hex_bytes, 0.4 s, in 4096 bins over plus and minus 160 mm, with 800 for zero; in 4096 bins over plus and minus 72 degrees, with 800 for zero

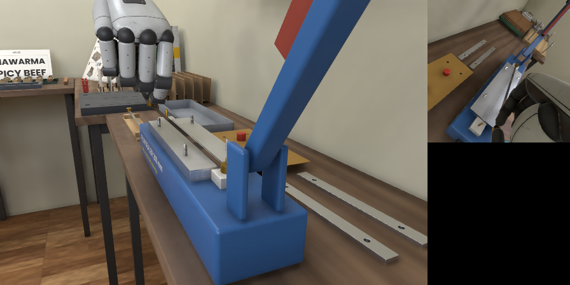R -108 104 537, -4 100 6, 47 8 -88, 0, tips 24 51 155, 26 79 157, 9 63 92, -14 60 82, -31 58 74. Base. Camera 205, 0 31 95, 100 0 0

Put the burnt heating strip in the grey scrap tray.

7B180C8047FF7FD7DEFF8800800800800800800800800800800800800800800800800800800
